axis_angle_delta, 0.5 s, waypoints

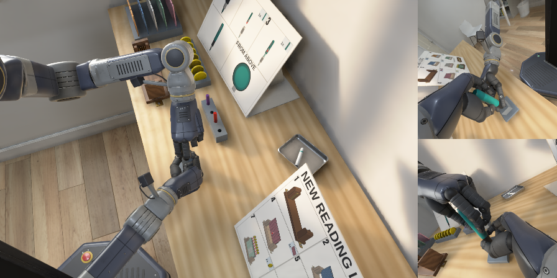R 402 273 849, -7 94 -34, 100 8 0, 0, tips 16 36 124, 16 57 125, 6 45 62, -10 43 56, -22 42 51. L 405 269 902, 0 0 -100, -1 100 0, 21, tips 15 -29 124, 24 -66 125, 6 -65 124, -10 -42 57, -22 -42 51. Base. Camera 484 -205 1666, -1 54 -84, 100 -7 -6

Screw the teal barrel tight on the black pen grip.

right position: 0.1 -0.4 -0.1; rotation: -0.23 0.43 -0.87 0.3; gripper: 0.0; thumb: 0.3 2.7 -1.3; index: 0.6 -3.1 -1.7; middle: 0.0 0.0 0.1; ring: 0.0 0.0 -0.1; little: 0.0 0.0 -0.1
left position: 0.0 -0.1 0.1; rotation: 0.00 0.00 1.00 53.5; gripper: 2.8; thumb: 0.0 0.4 0.1; index: 0.0 -0.3 0.0; middle: 0.1 -0.3 0.1; ring: 0.0 0.2 0.9; little: 0.1 0.3 0.9
base: 0.0 0.0 0.0
